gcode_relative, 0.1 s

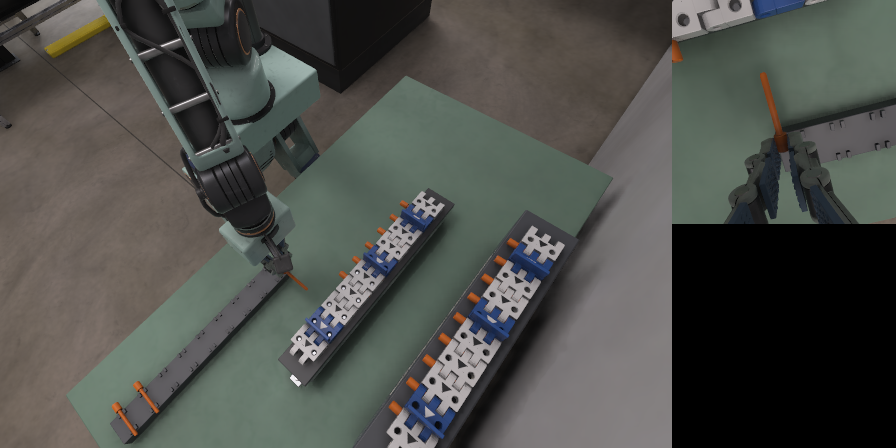R 317 -193 83, 0 -1 -100, 1 -100 1, 10. Base. Camera 598 -273 708, -36 30 -88, 74 66 -8

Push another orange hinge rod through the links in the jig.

G91 G1 X8.2 Y6.5 Z0.8 A0.0 B0.0 C0.0 S0.4
